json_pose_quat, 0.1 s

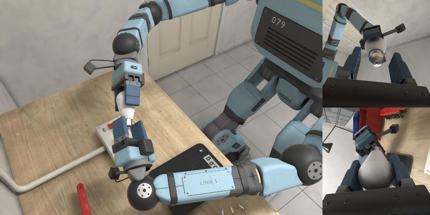R 732 -54 252, 45 78 -43, 25 -57 -78, 55. L 757 -5 230, -29 -92 26, 69 -1 73, 56. Camera 904 383 750, -36 -56 -74, -84 55 -1
{"right": {"position": [0.732, -0.054, 0.252], "rotation": [0.463, -0.845, -0.001, -0.267], "gripper": 0.055}, "left": {"position": [0.757, -0.005, 0.230], "rotation": [0.693, 0.594, 0.123, -0.389], "gripper": 0.056}}

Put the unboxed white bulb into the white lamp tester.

{"right": {"position": [0.732, -0.056, 0.252], "rotation": [0.461, -0.846, -0.001, -0.266], "gripper": 0.045}, "left": {"position": [0.757, -0.004, 0.229], "rotation": [0.694, 0.594, 0.123, -0.389]}}
